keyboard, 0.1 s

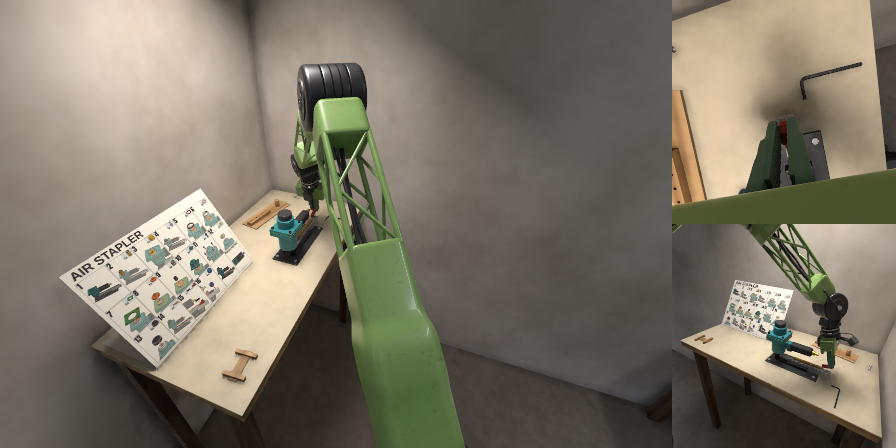R -87 649 1027, 8 97 23, 94 0 -34, 10. Base. Head -23 35. Camera 707, 0 57 82, 100 0 0

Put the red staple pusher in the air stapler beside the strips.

> f1 s1 x10
